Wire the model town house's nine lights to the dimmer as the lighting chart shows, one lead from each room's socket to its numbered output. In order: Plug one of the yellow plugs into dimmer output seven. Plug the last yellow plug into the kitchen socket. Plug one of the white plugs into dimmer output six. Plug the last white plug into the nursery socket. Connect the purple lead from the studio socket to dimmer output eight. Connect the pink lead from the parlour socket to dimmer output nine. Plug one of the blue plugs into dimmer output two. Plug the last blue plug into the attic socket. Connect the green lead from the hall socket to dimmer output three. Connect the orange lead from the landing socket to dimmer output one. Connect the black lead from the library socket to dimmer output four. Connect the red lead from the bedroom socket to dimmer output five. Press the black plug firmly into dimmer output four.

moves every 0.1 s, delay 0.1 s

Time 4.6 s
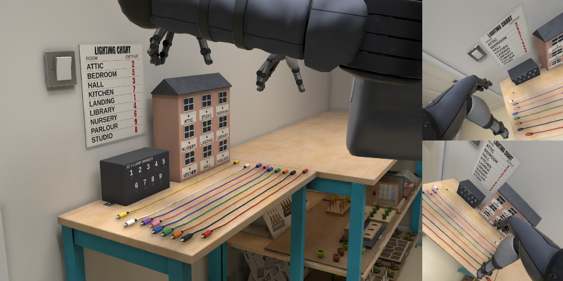C512 R547531563500600500408500540096t515488623i521606624m504606625r487607622l472604602e642452538 L484509500500600500592500461096t515512623i521394624m504394625r487393622l472396602e478483418

hold
Lm500502500
Li498500500m500519499r500511501l500502501
Li496500500m500544485r500542494l502524507
Li495500500m501555462r502563467l506554496
Lm502540457r503550448l507561468
Li498500500m502517470l505538455
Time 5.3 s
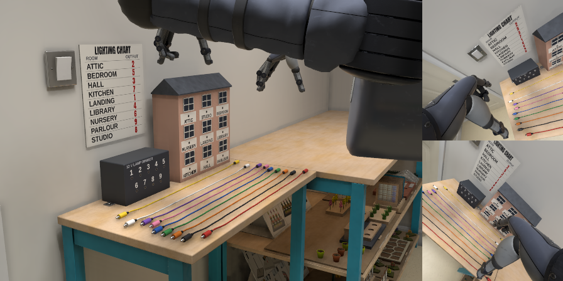C512 R547531563500600500408500540096t515488623i521606624m504606625r487607622l472604602e642452538 L484509500500600500592500461076t515512623i517395624m505448599r488450602l476438605e478483418

Lm501504488l501511465
Lm500501494l500500486
Lm500500495r500499495l501500495
Rm500498500 Ll501499497
Ri498500500m500481499r500489501l500498501 Lr500500498l501500499
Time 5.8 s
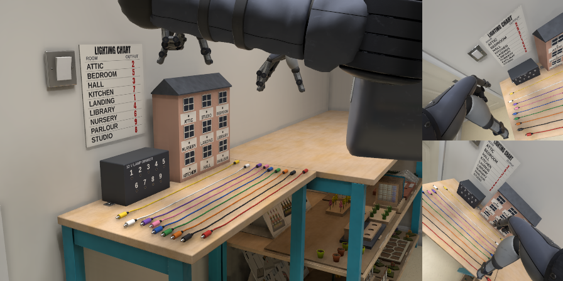C512 R547531563500600500408500540096t515488623i521606624m504606625r487607622l472604602e642452538 L484509500500600500592500461072t515512623i515395624m506456575r490460568l479462562e478483418

Ri496500500m500456485r500458494l502476507 Lr500500499l500499499
Ri495500500m502445462r502437467l506446496
Rm502460457r503450448l507439468
Ri498500500m502483470l505462455
Rm501496487l501489465
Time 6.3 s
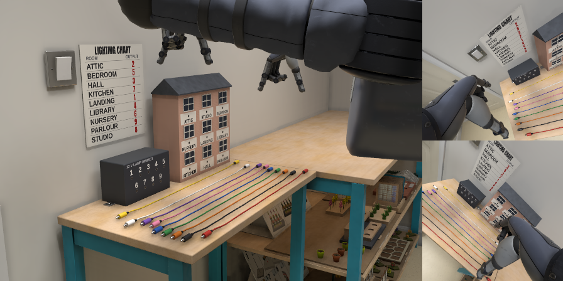C512 R547531563500600500408500540072t515488623i516604624m506545585r490540580l478541586e642452538 L484509500500600500592500461072t515512623i515394624m506456574r490460566l479461560e478483418

Rm500499494l500500486
Rm500500495r500501495l501500495
Rl501501497e504508504
Rr500500498l501500499e510521509
Rr500500499l500501499e513529511
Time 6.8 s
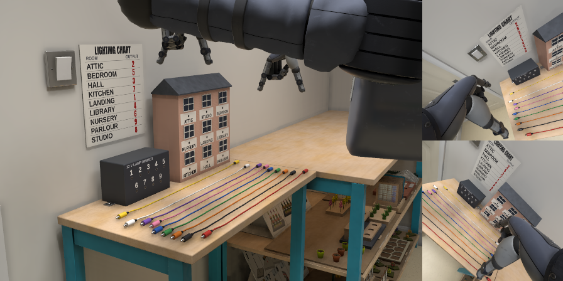C512 R547531563500600500408500539072t515488623i515606624m506544574r490540567l479538561e643453539 L484509500500600500592500461072t515512623i515394624m506456574r490460566l479461560e478483418

Re512532512
Re510531511
Re507530510
Re506530510
Re504528509
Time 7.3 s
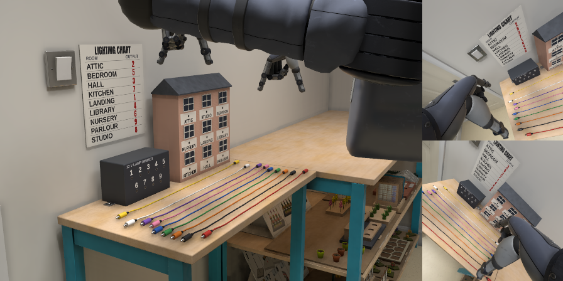C512 R547531563500600500408500540072t515488623i515606624m506544574r490540566l479539560e649470545 L484509500500600500592500461072t515512623i515394624m506456574r490460566l479461560e478483418

Re502526508
Re501526507
Re500524506
Re499522506
Re499521506
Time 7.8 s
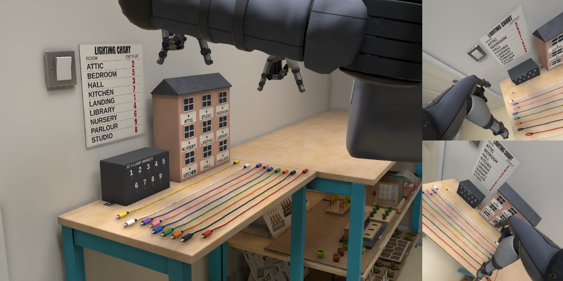C512 R547531563500600500408500540072t515488623i515606624m506544574r490540566l479539560e650485549 L484509500500600500592500461072t515512623i515394624m506456574r490460566l479461560e478483418

Re498520505
Re498519504
Re497519504
Re497516504
Re497516503 Le500499500
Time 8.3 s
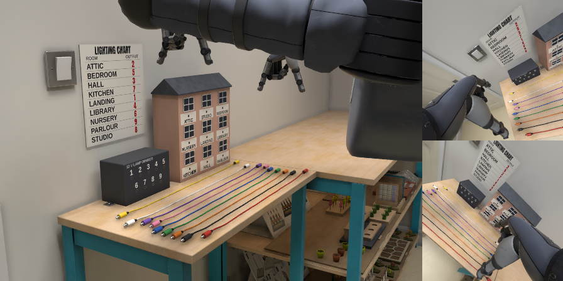C512 R547531563500600500408500540072t515488623i515606624m506544574r490540566l479539560e649496552 L484509500500600500592500461072t515512623i515394624m506456574r490460566l479461560e478483418

Re497516502
Re495516503
Re494516503
Re495516502
Re495514502
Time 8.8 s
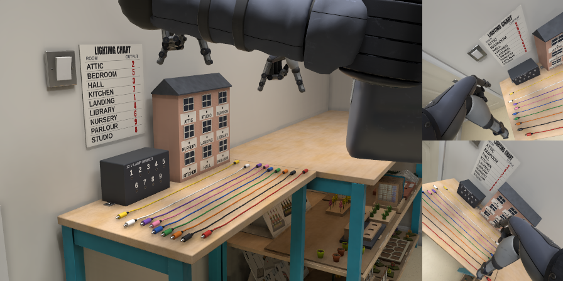C512 R547531563500600500408500540072t515488623i515606624m506544574r490540566l479539560e647505553 L484509500500600500592500461072t515512623i515394624m506456574r490460566l479461560e478483418

Re495514502
Re494516502
R499499500t500506502i500494502e494512502 L500499499t500494502i500506502
R498501499t500512501i500489501 L499501498t500488501i500511501e499496497
R496504498501500499500i500488501 L498503495499500501500i500512501e499492494
